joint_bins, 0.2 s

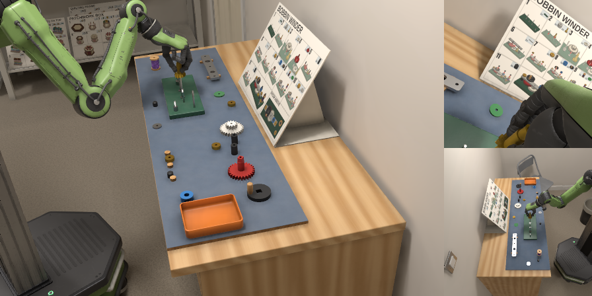R joints 15 23 126 -109 37, 485 -298 129, 4 -1 -100, 80 -60 3, 7, tips 15 34 124, 24 57 125, 6 55 125, -10 43 56. Torso joints 700. Base. Camera -291 -1529 780, 50 67 -55, 77 -63 -6

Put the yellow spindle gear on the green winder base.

125 128 127 132 129 0 128 128 128 128 128 128 128 128 128 128 128 128 128 128 128 128
